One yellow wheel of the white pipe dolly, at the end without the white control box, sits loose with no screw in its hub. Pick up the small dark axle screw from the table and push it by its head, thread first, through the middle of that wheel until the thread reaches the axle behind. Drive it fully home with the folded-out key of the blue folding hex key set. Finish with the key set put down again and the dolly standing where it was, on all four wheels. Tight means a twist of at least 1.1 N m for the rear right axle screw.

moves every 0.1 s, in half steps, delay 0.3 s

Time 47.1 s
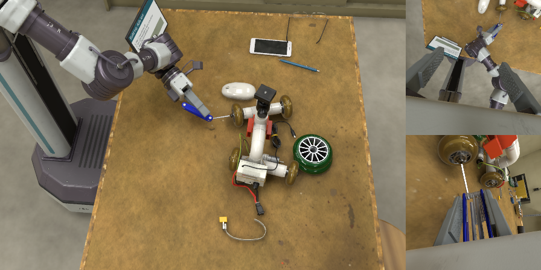C560 R497760418566537434508410457036e436697410 L486652458500600500491500400104e432571505

R501496503
hold
hold
hold
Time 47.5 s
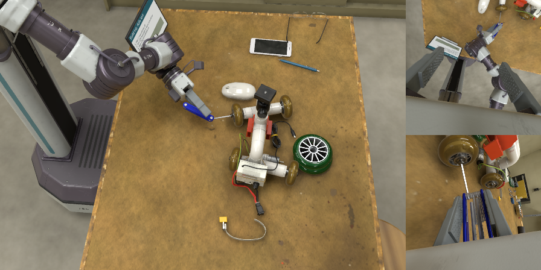C560 R498760418566537434508410457036e436697411 L486652458500600500491500400104e432571505

R499496502507500500500
R500498500518502502500
R500498500530502506500
R501498498543500508500
R499500497552500509500
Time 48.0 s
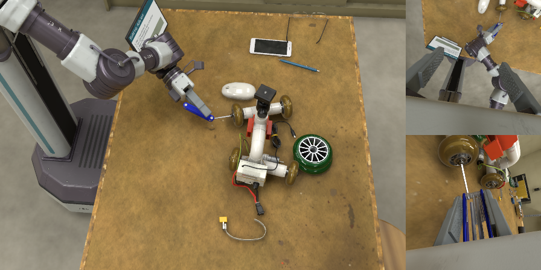C560 R498761418566538435508410457036e437696410 L486652458500600500491500400104e432571505

R499500497554500510500
R497500498555500511500
R497502501558500511500
R497502501560500512500
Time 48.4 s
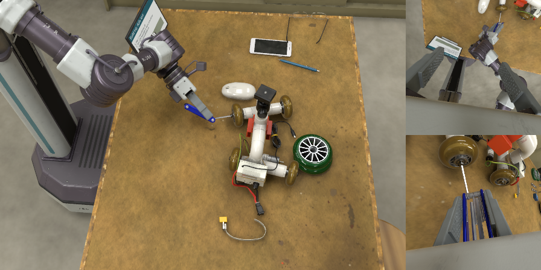C560 R499761417563558448512427433036e438689399 L486652458500600500491500400104e432571505

R496502502560500512500
R496500502558498511500
R497500501556498509500
R499500502559500509500
